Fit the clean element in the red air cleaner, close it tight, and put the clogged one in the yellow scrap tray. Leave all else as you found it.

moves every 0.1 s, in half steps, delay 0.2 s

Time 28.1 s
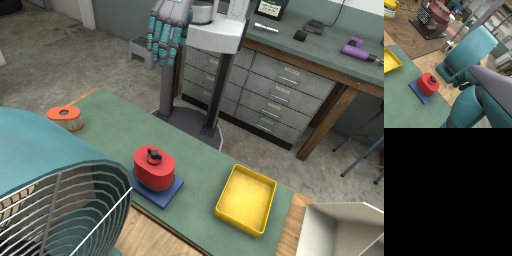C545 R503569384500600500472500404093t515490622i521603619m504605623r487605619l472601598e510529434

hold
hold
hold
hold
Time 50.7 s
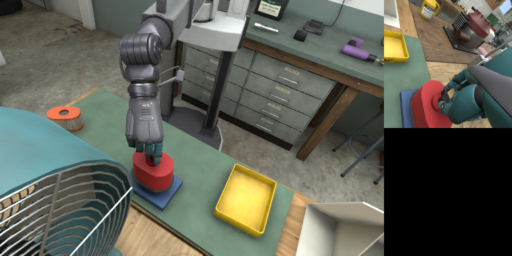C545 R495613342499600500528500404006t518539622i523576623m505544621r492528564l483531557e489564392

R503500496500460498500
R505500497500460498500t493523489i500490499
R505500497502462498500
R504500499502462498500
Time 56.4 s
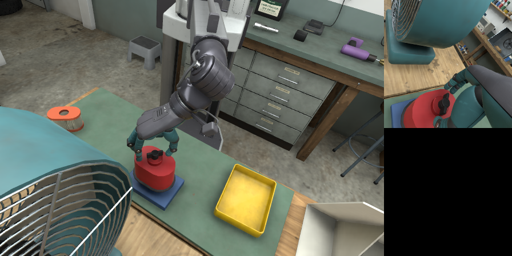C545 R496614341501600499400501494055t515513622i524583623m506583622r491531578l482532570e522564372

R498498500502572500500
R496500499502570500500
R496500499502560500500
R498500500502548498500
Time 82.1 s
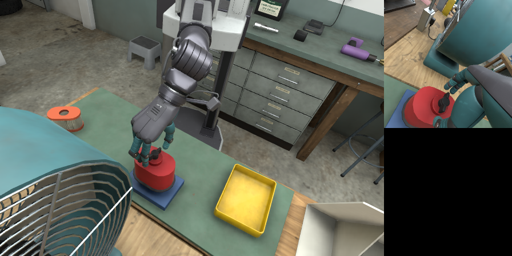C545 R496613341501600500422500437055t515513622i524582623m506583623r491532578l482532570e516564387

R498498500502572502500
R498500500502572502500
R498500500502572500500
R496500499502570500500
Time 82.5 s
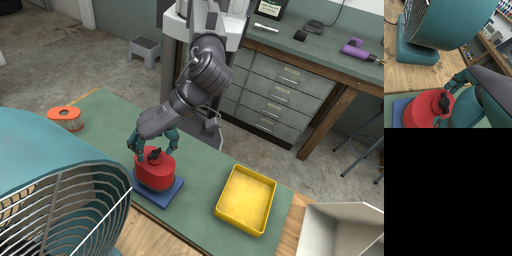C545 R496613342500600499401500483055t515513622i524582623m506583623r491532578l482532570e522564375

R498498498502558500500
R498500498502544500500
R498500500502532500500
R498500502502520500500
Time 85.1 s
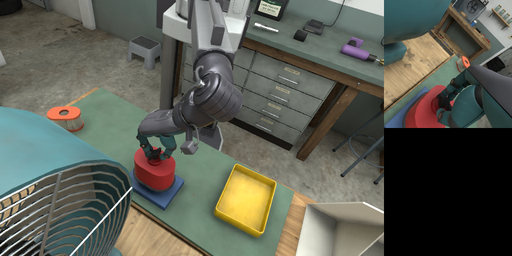C545 R497613341500600500406500535019t515528622i524561622m506564623r491532578l482532570e523564360

Rt500505500m500495500
Rt500505500m500494500
Rt500504498i499497499m500498499
Rt501510496i499493499m500495497r500499497l501500498
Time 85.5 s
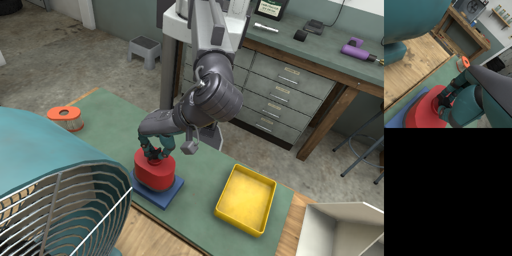C545 R497613341500600500406500535014t515532622i524563623m506559623r491532578l482532570e523564360

Rt502517493i499490498m499492495r500499496l502499496
Rt502519493i499491498m499491496r500499496
Rt501515495i499494499m499493497r500499496l502499496
Rr500499496l501499496
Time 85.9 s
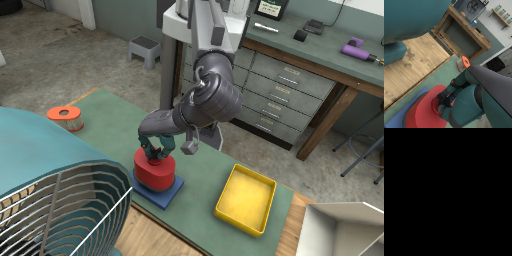C545 R497613341500600500406500535010t515534622i524560622m506558622r492531576l483532567e523564360

Rr500499496l501499496
Rr500499496l501499496
Rr500499496l501500496
R498498500500498500500r500499496
R498498502500492500500r500499496l500500498
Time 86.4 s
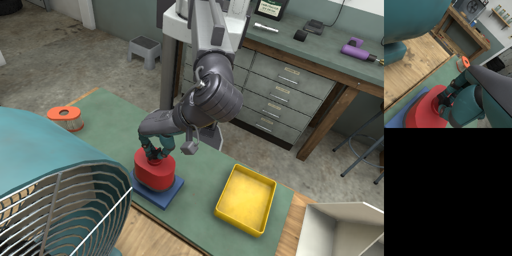C545 R497613341500600500406500535010t515534622i524559622m506558622r492529571l484530561e523564360

R498498502500484500500r500499496l500500498
R498498502500474500500
R498498502500464500500
R498498502498460500500r500500497l500501500
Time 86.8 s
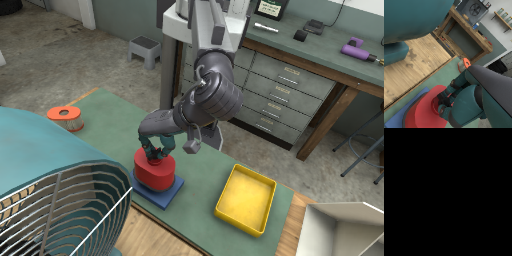C545 R497613341500600501404500527010t515534622i524560622m506557622r492528567l483530558e524564363

R498498502498460500500t501517493i499493498
R498498502500462500500t501519492i499491498m500493497
R498498502500462500500t501521491i498490497m500492496r500501498
R498496500500460498500
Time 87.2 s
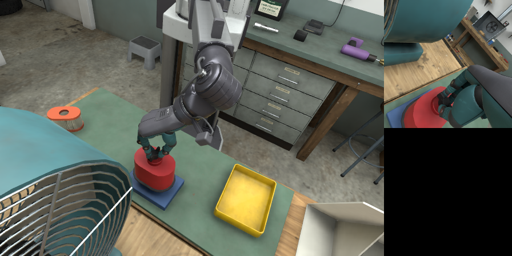C545 R497613342500600500400500499009t516534622i524560622m506557622r492528565l483531557e524564371

R496496499500460498500t501520492i498489497
R496498501498460500500
R498498502498460500500
R498496502500462500500
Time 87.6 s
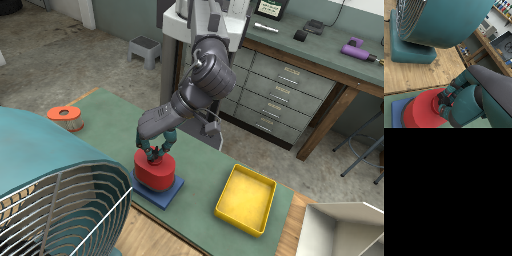C545 R497613342500600501403500475009t515535622i523560622m506557622r492529564l483531557e522564377

R498496502500462500500
R498496502498460498500
R498496502498460498500
R496496501500462500500
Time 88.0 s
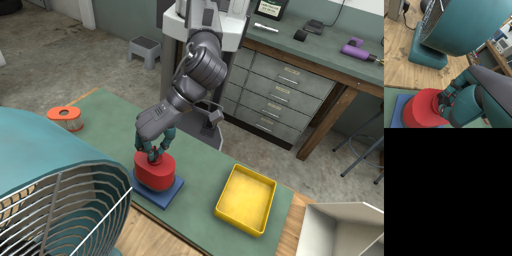C545 R497613342500600500416500445009t515535622i524560622m506557622r492529564l483531557e517564386

R496496501500462500500
R496496501500460500500
R496496501498460498500
R498496502498462498500
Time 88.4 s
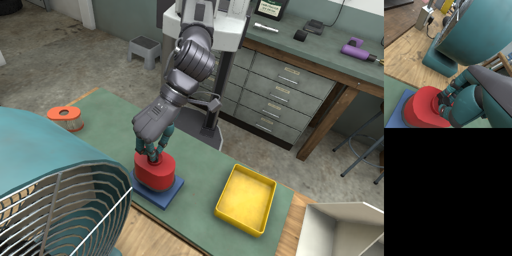C545 R496613342500600500435500424009t515535622i524560622m506557622r492529564l483531557e512564391

R498496502500462498500
R496496499500460500500
R496496499500460500500
R496496501500460498500
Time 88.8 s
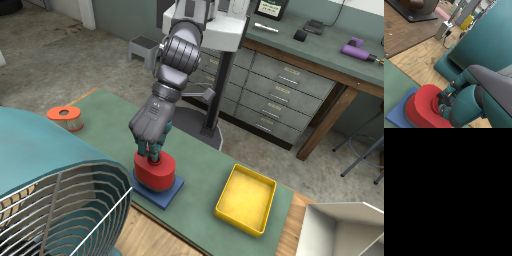C545 R496613342500600500459500409008t515535622i524560622m506557622r492529564l483531557e506564394

R498496502500462498500
R498496502500462498500
R498496502500460498500
R498496500500460498500
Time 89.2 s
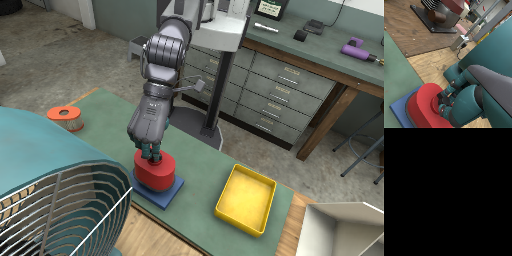C545 R496613342500600500486500401008t515535622i524560622m506557622r492529564l483531557e499564394

R498496500500460498500
R498496500500460498500
R498496500500460498500
R498496500500460498500
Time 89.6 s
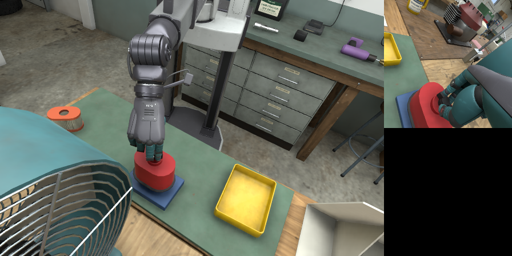C545 R496613341500600500515500401008t515535622i524560622m506557622r492529564l483531557e492564393

R498496502500460500500
R498494502500462500500
R496494501500462498500
R496494501500460498500
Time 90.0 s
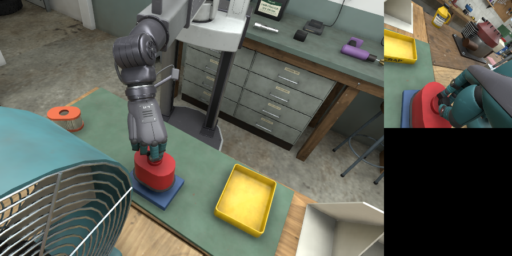C545 R496613341499600500542500409008t515535622i524560622m506557622r492529564l483531557e486563389

R496494501500460498500
R498494502502460498500
R498494502502460500500i497488496m500493497
R498494502500462500500
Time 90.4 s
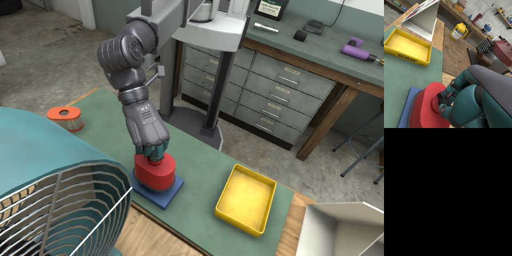C545 R496613341500600499566499425008t515535622i524560622m506557622r492529564l483531557e481564383

R498494502500462498500
R498494502502460498500
R498494500502462500500
R498494502500468500500
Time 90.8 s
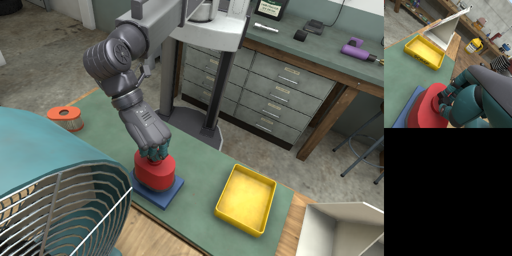C545 R496613341500600500584500446009t515536622i523562623m506558623r492529564l483531557e477563376

R498494502500476498500
hold
R498494502502496500500
hold
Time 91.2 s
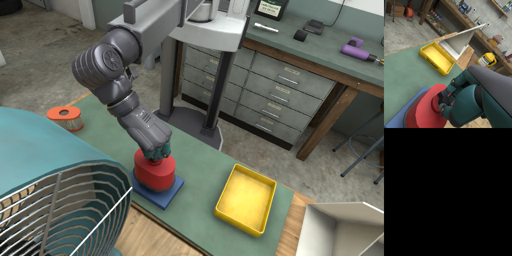C545 R496613341500600500594499465009t515536622i523562623m506558623r492529564l483531557e475563372

R498494502500500500500t501517492i498486496m500491496
Rt500513494i499489497m500493497
Rt500505498i500496499m500498499r500500499
Rt500499500i500501500m499500500r500501500
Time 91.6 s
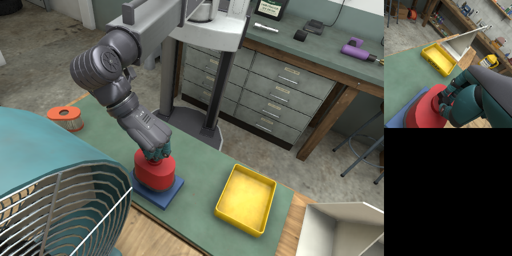C545 R496613341500600500594500466009t515536622i523562623m506558623r492529564l483531557e475563371

Rm500501500r499500500
Rt500499500i499501500r499500500
Rt500499500m500501499r500500499
Rt500497500i500502500m500502499r500500499
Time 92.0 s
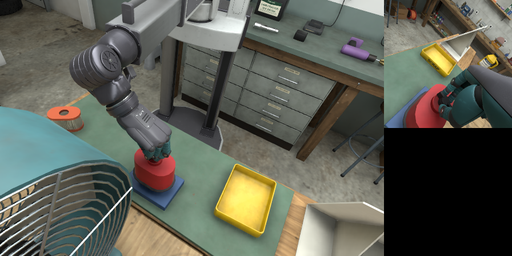C545 R496613341500600500594500465013t515534622i523564623m506561624r492529565l483531557e475563371

Rt500493500i500507500m500508499r500500503l500500504
Rt500490500i500511500m500512499
Rt500488500i500512500m500513499r499501509l500500509
Rt500488500i500512500m500511500l500499507
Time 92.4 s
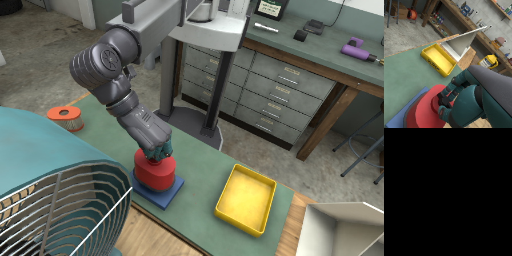C545 R496612341500600500594500465026t515528622i523570623m506568623r492529567l483531559e475563371

Rt500488500i500511500m500510500r499502506l500501508
Rm500507501r500501503l500501506
Ri500503500r500501503l500502504
R498500500500502500500i500499500
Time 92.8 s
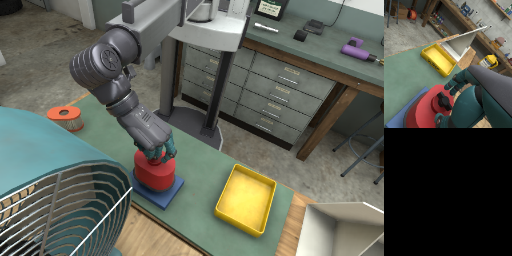C545 R496612341500600500594500465053t515515622i523584623m506581622r491531576l482531568e475563371

R500502500500512500500r500500501l500501502
R502504500500524500500i501498500
R502504500500542500500
R500502500500558500500i500499500
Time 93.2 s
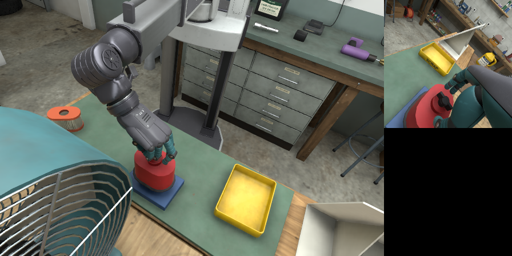C545 R496613341500600500591500457055t515513622i523583623m506583623r491531578l482532570e476563374

R498500502500566500500
R498498502500568500500
R498498500498568500500
R498498500498566502500
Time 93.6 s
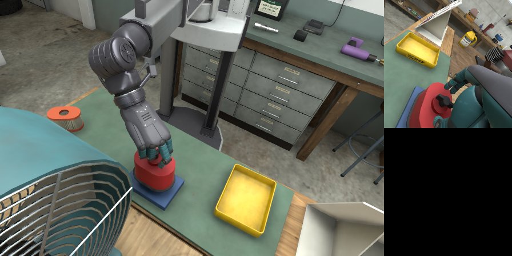C545 R496613341500600501563500423055t515513622i523583623m506583623r491531578l482532570e482564384

R498500502500566502500
R500500502500568500500
R500500500498568500500
R500498500500566502500
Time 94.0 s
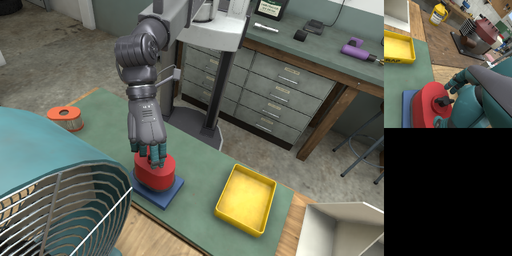C545 R496613342501600501520501402055t515513622i523583623m506583623r491531578l482532570e492564392

R498498500500566502500
R498498498500568502500
R498500498500568502500
R498500498500568502500
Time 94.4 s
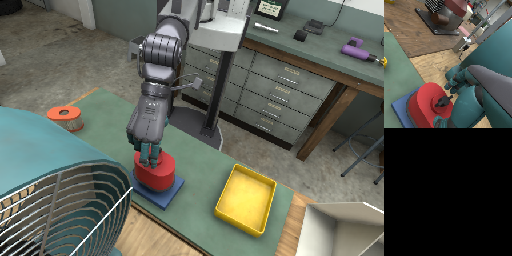C545 R496613342501600500472500404055t515513622i523583623m506583623r491531578l482532570e503563394

R498500500500568502500
R498500500502568500500
R498500500502568500500
R498500498502568502500
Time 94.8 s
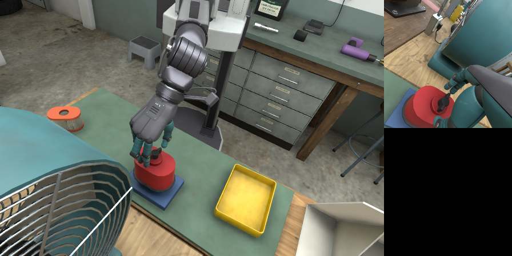C545 R496613342501600500430500428055t515513622i523583623m506583623r491531578l482532570e513563389

R498500498502566502500
R498500500502568500500
R498500500502568500500
R498500498502568500500
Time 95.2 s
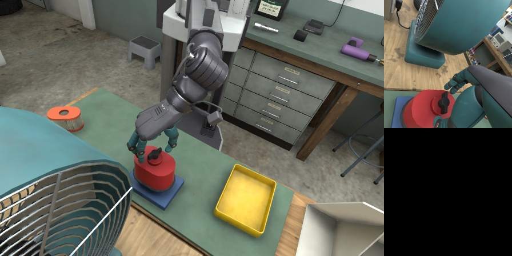C545 R496613342501600500405501469055t515513622i523583623m506583623r491531578l482532570e521563379

R498500498502568500500
R498500500502566500500
R498498500502554500500
R498498500502542500500
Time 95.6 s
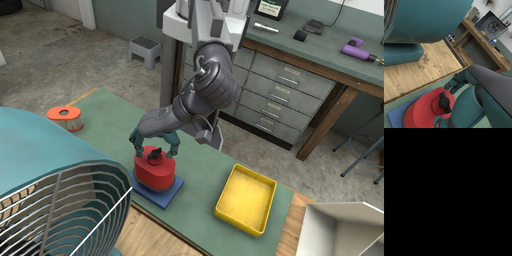C545 R497613341500600499401500517055t515513622i523583623m506583623r491531578l482532570e523563366

R498500500502530500500
R498500500502520500500
R498500500502510500500
hold
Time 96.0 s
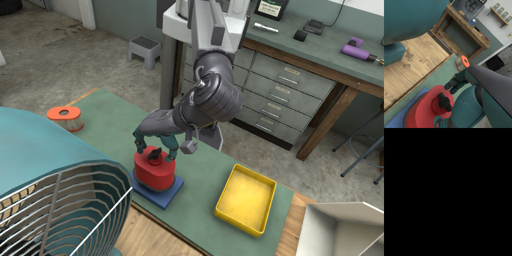C545 R497613341500600500408500539055t515513622i523583623m506583623r491531578l482532570e523563359

hold
R498500500500500498500t500503500i500497500m500496500
Rt500504500i500496500m500495500
Ri500496500m500495500
Ri500496500m500495500
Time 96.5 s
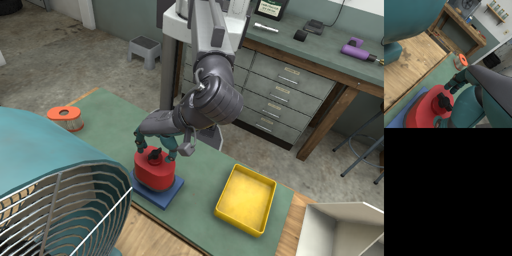C545 R497613341500600500409500541052t515514622i523581623m506581623r491531578l482532570e523563358

Ri500495500m500494500
Rt500501500i500495500m500494500
Rt500502500i500495500m500494500
Rt500503500i500494500m500494500
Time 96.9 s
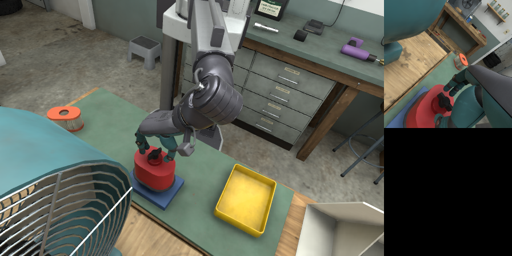C545 R497613341500600500409500541043t515517622i523576623m506574623r491531578l482532570e523563358

Rt500503500i500494500m500494500
Rt500504500i500494500m500494500
Rt500505500i500494500m500494500
Rt500505500i500494500m500494500
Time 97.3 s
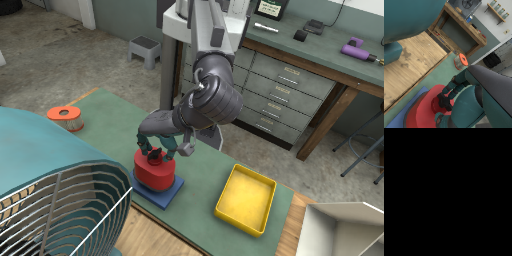C545 R497613341500600500409500541033t515520622i523569623m506567623r491531578l482532570e523563358

Rt500505500i500494499m500494500
Rt500505500i500494499m500494500
Rt500505500m500494500
Rt500505500i500502500m500499499
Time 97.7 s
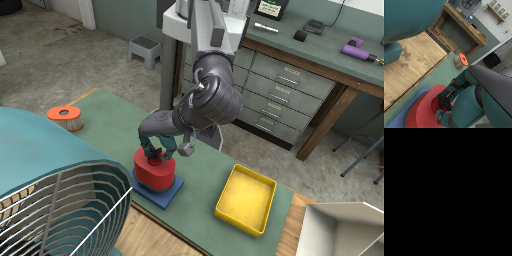C545 R497613341500600500409500541022t515525622i523562623m506561623r491531578l482532570e523563358

Rt499505500
Rt499505500
Rt500505500i500502501
Rt500505500i500502501
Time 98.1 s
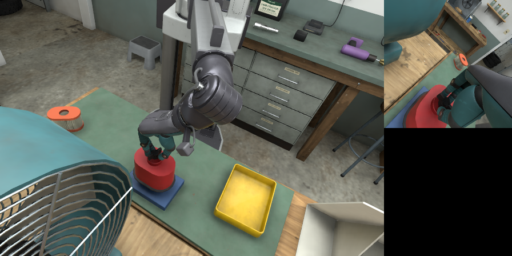C545 R497613341500600500409500541015t515531622i524563623m506559623r491531578l482532570e523563358

Rt500503499i500501500m500498499
Rt501508497i500497499m500495498r500500497l501500498
Rt501509497i499496499m500494498r500499496l502499496
Rt501510496i499496499m500493497r500499496
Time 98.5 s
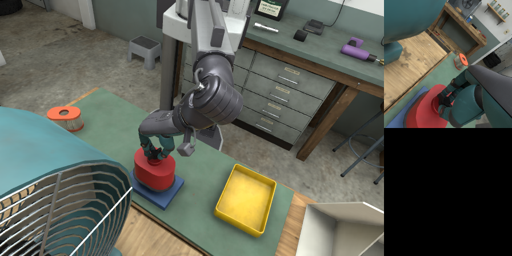C545 R497613341500600500409500541013t515534622i524564623m506560623r491531578l482532570e523564358

Rr500499496l502499496
Rt501511496i500497499m500493497r500499496l501499496
Rt501513495i500496499m500492497r500499496
Rt501514495r500499496l501500496
Rr500499496l501500496
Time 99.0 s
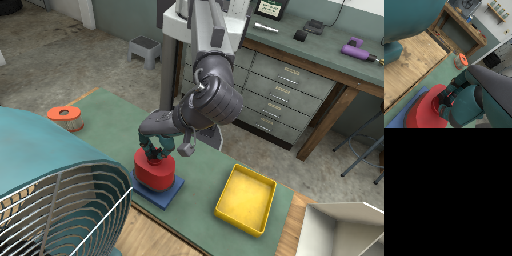C545 R497613341500600500409500541010t515535622i523561622m507559623r492529572l483530563e523564358

R496498499500496500500t501516494i499495499m499491496r500499496
R496498499500490500500t502518493i499494499m499490496r500499496l500500497
R496498499500480500500t502520492i499493499m499489495r500500496
R496498499500468500500i499493498r500500496l500501498
R498498500498462500500
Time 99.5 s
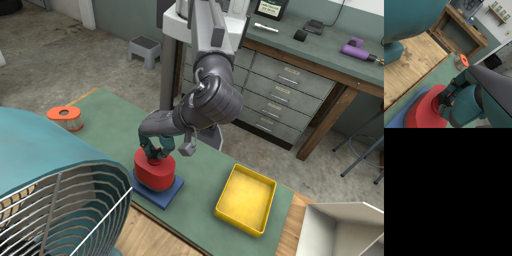C545 R497613341500600501407500536009t515535622i523561622m506558623r492528567l483530558e523564360

R498498500498462500500t502520491r500500497
R496498499500462500500
R496498499500462500500
R496498499498462500500
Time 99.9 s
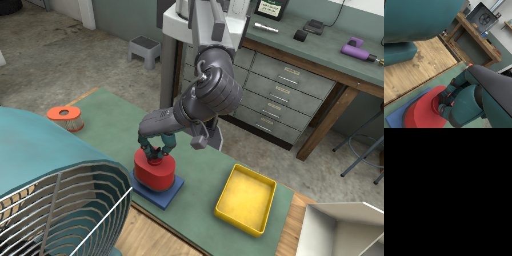C545 R497613342500600500401500511009t516535622i523561622m506557623r492528565l483531556e524564368

R496496499498460500500
R496496499500460500500
R496496499500462500500
R496496499498462500500
